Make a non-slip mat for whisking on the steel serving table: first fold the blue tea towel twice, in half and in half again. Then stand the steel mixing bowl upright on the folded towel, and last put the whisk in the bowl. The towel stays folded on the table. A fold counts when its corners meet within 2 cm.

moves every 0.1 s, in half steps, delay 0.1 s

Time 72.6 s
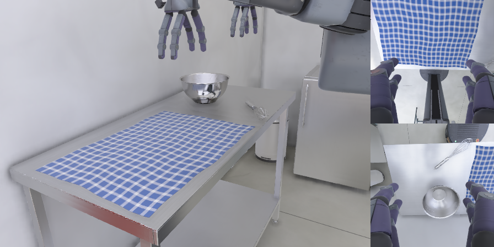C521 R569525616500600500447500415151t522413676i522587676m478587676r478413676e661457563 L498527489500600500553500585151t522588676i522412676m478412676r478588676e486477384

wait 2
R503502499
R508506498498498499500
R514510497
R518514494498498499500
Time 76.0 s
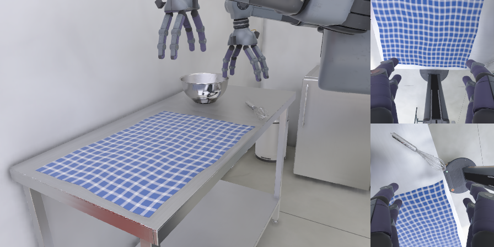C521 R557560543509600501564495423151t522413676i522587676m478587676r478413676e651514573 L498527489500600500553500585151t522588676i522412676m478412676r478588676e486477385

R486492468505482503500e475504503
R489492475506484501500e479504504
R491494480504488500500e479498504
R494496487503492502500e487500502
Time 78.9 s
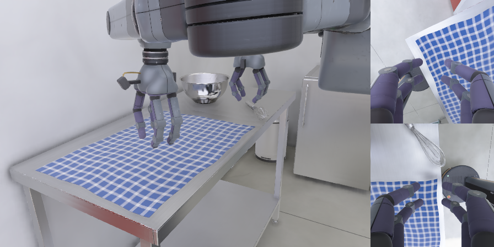C521 R560579529506600508581500441046t522466676i522531676m478531676r478469676e651517572 L479572419494600495443501582046t522534676i522469676m478469676r478531676e516496322

R506522494500498500500t500502500i500501500m500501500r500499500 L481546428498466503500t500498500
R508522495501498498500 L481542430498468503500i500495501
R507516497500498500500 L486532447499474502500t500499500
R502510497500498500500 L492522467499482502500m500499500
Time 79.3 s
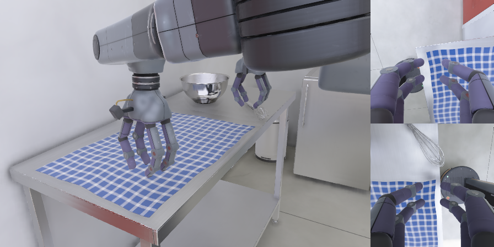C521 R562584528506599509582500443039t522470676i522529676m478529676r478471676e652517572 L474583400494600492421500562039t522529676i522471676m478471676r478529676e527497313

R501506498 L495512481499490502500
L497506489
L499502495500498500500
hold
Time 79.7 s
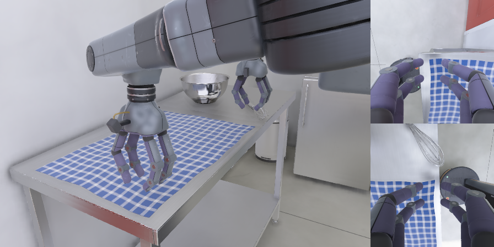C521 R562586528506599509583500444040t522470676i522529676m478529676r478471676e652518572 L473585397494599492417500556040t522530676i522471676m478470676r478529676e529497312

L500500500
R500500500
R499504502 L499504502
R493520512 L488520504
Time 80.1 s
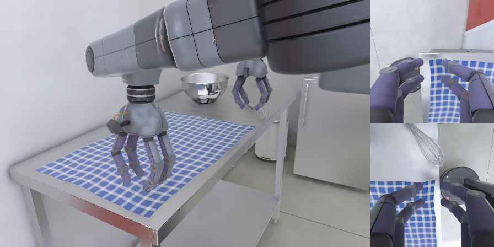C521 R562586528506599509583500444040t522470676i522529676m478529676r478471676e652518572 L473586397494599492417500556040t522530676i522471676m478470676r478529676e529497312

R485540524 L476540509
R479556531 L466556514
R476564535 L465562516
R483556527 L475554511
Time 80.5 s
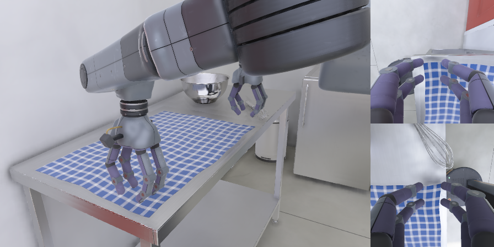C521 R558595533507599509583499444040t522470676i522529676m478529676r478471676e651520571 L468595399495599491417500556040t522530676i522471676m478470676r478529676e523498316

R492542514 L485542505
R500532504 L495534501
R502528501 L501528498
R500518500 L503516499
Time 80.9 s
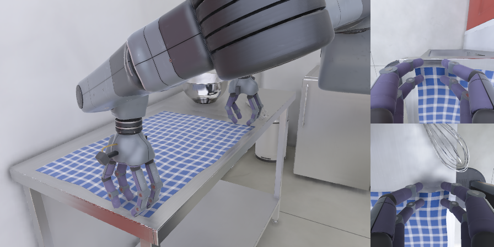C521 R557605536506599509583500444040t522470676i522529676m478529676r478471676e650523570 L465605400495599491417500556040t522530676i522471676m478470676r478529676e517499320

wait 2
L500500500
hold
R500502500 L500502500
R500506500 L500504500
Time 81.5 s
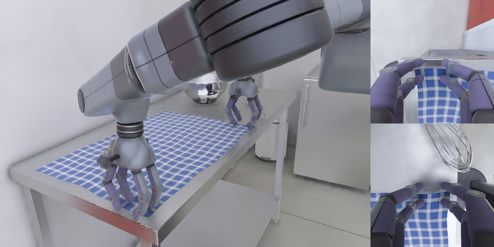C521 R557606536506599509583500444040t522470676i522529676m478529676r478471676e650524570 L465606400494599492417500556040t522530676i522471676m478470676r478529676e517499320

R500508500 L500506500
R502508501 Lr500501500
hold
Rm500501501r500499501
R500506500
hold
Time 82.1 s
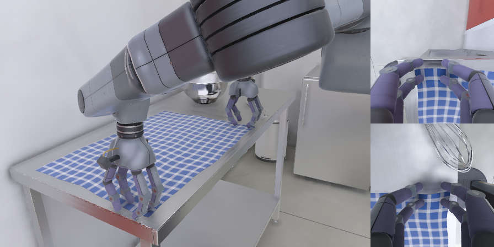C521 R557606536506599508583500444040t522470676i522529676m478529676r478471676e650524570 L465606400494600492417500556040t522530676i522471676m478471676r478529676e517499320

Rm500502501
hold
Rt500504500i500496500m500497501r500503501 Lt500496500i500504500m500504500r500497500
Rt500505500i500495500m500496500r500504500 Lt500495500i500505500m500505500r500496500
Rt500505500i500495500m500495500r500505500 Lt500495500i500505500
Rt500505500i500495500m500495500r500505500 Lt500495500i500505500m500504500r500496500
Rt500505500i500495500r500504500 Lt500495500i500505500m500504501r500496501
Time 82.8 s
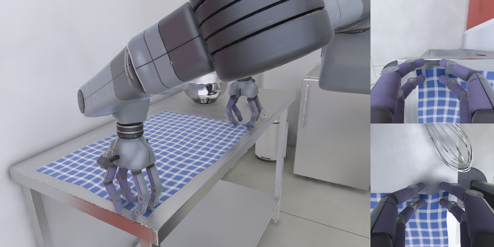C521 R557606536505599508583500444029t522476676i522524676m478525675r478475676e650524570 L465606400494600492417500556030t522524676i522475676m478475675r478526675e517499320

R502504501t500505500i500495500m500496500r500504500 Lt500495500i500505500m500504501
Rt500505500i500495500m500496500r500504500 Lt500495500i500505500m500504500r500496500
Rt500505500i500495500m500496501r500504501 Lt500495500i500505500m500505500r500495500
R500504500t500505500i500495500m500497501r500504501 Lt500495500i500505500m500505500r500495500
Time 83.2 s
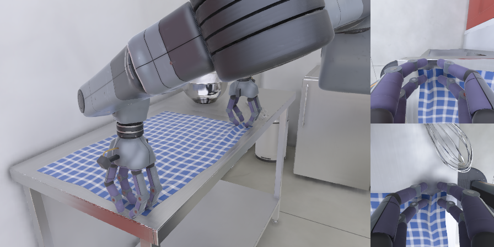C521 R557607536506599508583500444019t522482676i522519676m478520675r478479675e650524570 L465606400494600492417500556019t522519676i522481676m478479676r478522676e517499320

Rt500505500i500495500m500496501r500504501 Lt500495500i500505500m500504500
Rt500505500i500495500m500496500r500505500 Lt500495500i500505500m500504500r500496500
Rt500505500i500495500m500495500r500505500 Lt500495500i500505500m500504500r500495500
Rt500505500i500495500m500495500r500505500 Lt500495500i500505500m500504500
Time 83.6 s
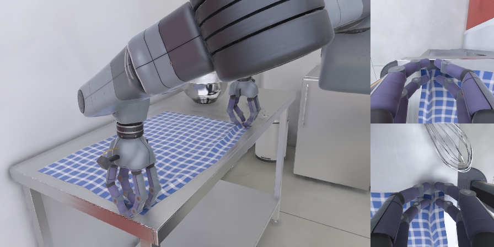C521 R557606536506599508583500444006t522488676i522513676m478516676r478484676e650524570 L465606400494600492417499556007t522512676i522486676m478485675r478518676e517499320

Rt500505500i500495500r500504500 Lt500495500i500505500m500504501r500496501
Rt500505500i500495500m500496500r500504500 Lt500495500i500505500m500504501r500496501
R502506501t500505500i500494500m500496501r500504501 L499506497t500495500i500506500m500504501r500496501
Rt500505499i500493499m500496500r500505500 L499508497t500495500i500507499m500506500r500495500
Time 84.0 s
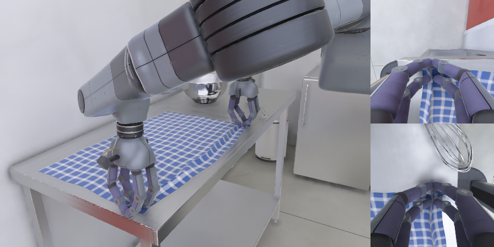C521 R557606536506599508583500444000t522493677i522509677m478511676r478489676e650524570 L465606400494600492417499556000t522507677i522491677m478489676r478513676e517499320

R502508501t500505499i500492499m500495500r500501500 Lt500495499i500508498m500507499r500494499
Rt500507497i500490496m500493497r500507497 Lt500494497i500509496m500507497r500493497
Rt500517492i500477488m500480490r500520490 Lt500484492i500523489m500520490r500480491
Rt500527485i500463477m500467481r500535481 Lt500475485i500536478m500534480r500466481
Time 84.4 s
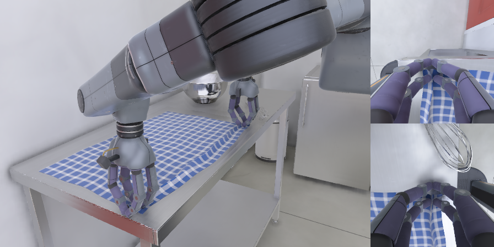C521 R557606536505600508583500444000t522493678i522508678m478510676r478489677e650524570 L465606400494600492417499556000t522506678i522491678m478490677r478513677e517499320

Rt500533480i500455469m500459473r500543473 Lt500468480i500546469m500543472r500457473
Rt500532480 Lm500543472
Rr500542473
Li500545469
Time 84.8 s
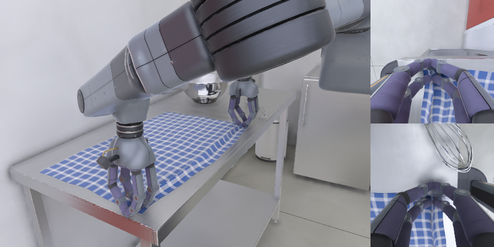C521 R557606536505600508583500444000t522496677i522508678m478509675r478490676e650524570 L465606400494600492417500556000t522504676i522492677m478491676r478510675e517499320

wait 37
R500502500 L499504497
R500478500 L499478497
R500452500 L498452499
R502444501 L500446500
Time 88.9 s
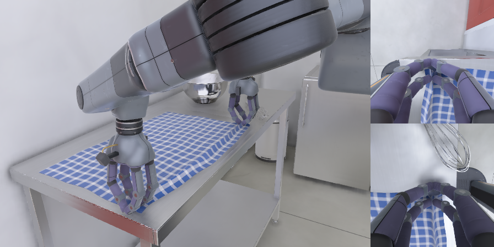C521 R556601536506599508583500444000t522496677i522508678m478509675r478490676e650522571 L465601400494600492417500556000t522504676i522492677m478491676r478510675e519499319

R502452501 L501454498
R500474500 L503474499
R499494502 L500492500
hold
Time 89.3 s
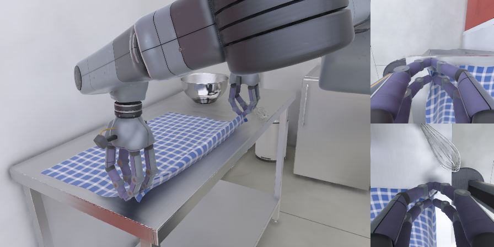C521 R557595536506599509583500444000t522496677i522508678m478509675r478490676e650521571 L465594400494599492417500556000t522504676i522492677m478491676r478510675e520498318

R500500500
hold
hold
hold
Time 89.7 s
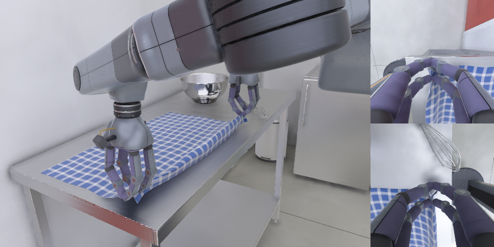C521 R557595536506599509583500444000t522496677i522508678m478509675r478490676e650521571 L465595400494599492417500556000t522504676i522492677m478491676r478510675e520498318

hold
hold
L500500500
hold
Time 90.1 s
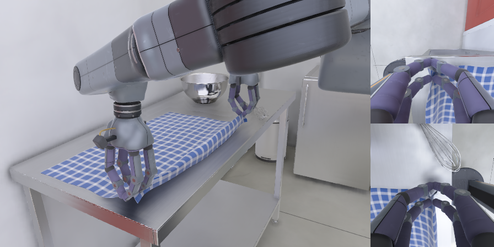C521 R557595536506599509583500444000t522496677i522508678m478509675r478490676e650521571 L465595400494599492417500556000t522504676i522492677m478491676r478510675e520498318

hold
hold
hold
hold
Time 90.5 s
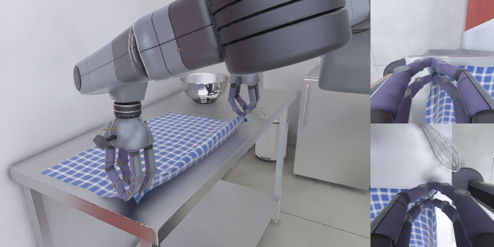C521 R557595536506599509583500444000t522496677i522508678m478509675r478490676e650521571 L465595400494599492417500556000t522504676i522492677m478491676r478510675e520498318

hold
hold
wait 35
R501472498500498500500 L504472498
R504442498 L508442498500498500500
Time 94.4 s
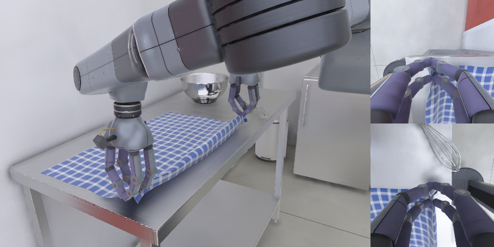C521 R557595536506599509583500444000t522496677i522508678m478509675r478490676e650521571 L465595400494599492417500556000t522504676i522492677m478491676r478510675e520498318

R508416495500498500500 L512416496
R511402493500498500500 L516402493500498500500
R509394494500498500500 L516396493
R508394495 L514396492498496499500
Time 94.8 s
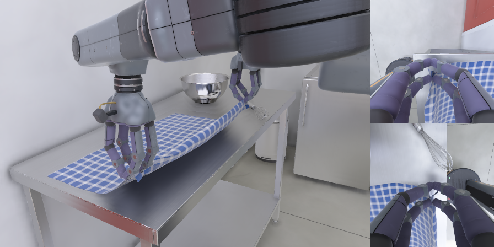C521 R558575535505599509584501445000t522496677i522508678m478509675r478490676e651515573 L468575399494599492416499555000t522504676i522492677m478491676r478510675e527496313

R508396495499498497500 L513396494
R509396494499496497500 L516396493e506500494
R511396490 L521396492e508502495
R513400489 L523398488e504500498
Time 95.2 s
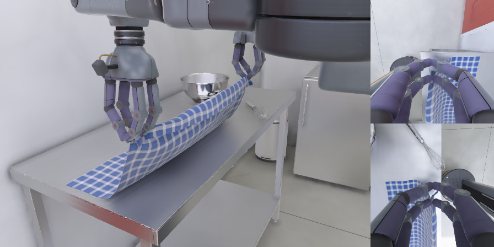C521 R560554534505599509585500447000t522496677i522508678m478509675r478490676e649512574 L471555397494599492416499554000t522504676i522492677m478491676r478510675e529495312

R512416491e480474506 L522414490498498499500e499500497
R511434493e493460508 L519432493
R509440494e496452507 L516440493
R508440495e497450505 L513440494
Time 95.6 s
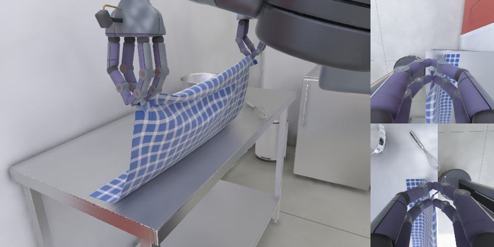C521 R563535532505599509585500447000t522496677i522508678m478509675r478490676e646505575 L475535395494599491415499553000t522504676i522492677m478491676r478510675e530496311

R506442494e501446503 L511440493e493500503
R506446494e503450499 L510446495e489496507
R504460498e503464499 L507462497e492492505
R502476501500500500500e503478499 L503476499
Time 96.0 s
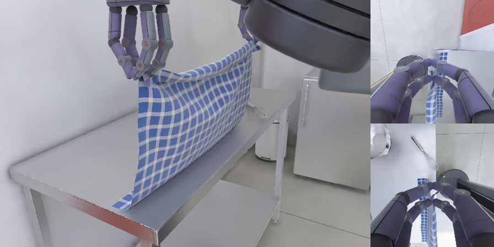C521 R564522530506599509585500447000t522496677i522508678m478509675r478490676e645494576 L478522394494599491415499553000t522504676i522492677m478491676r478510675e529495312

R500484500e503482499 L500482500
R500484500e499484497 L500482500e501488503
R501480498e501484498 L500482500e503480499
R501480498e501484498 L503482499e503480499
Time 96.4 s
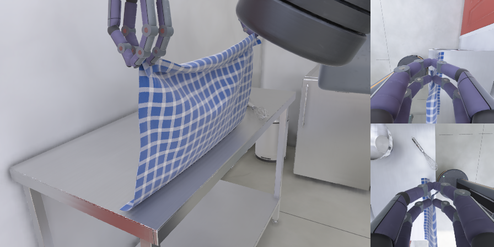C521 R564517530506599509585500447000t522496677i522508678m478509675r478490676e646488575 L478517393494599491415500553000t522504676i522492677m478491676r478510675e528492313

R501482498e501484498 L503480499e503482499
R502482501e501484498 L501478498e504480500
R499480502e501482498 L500478500e503480499
R500478500e501480498 L500480500e504480500
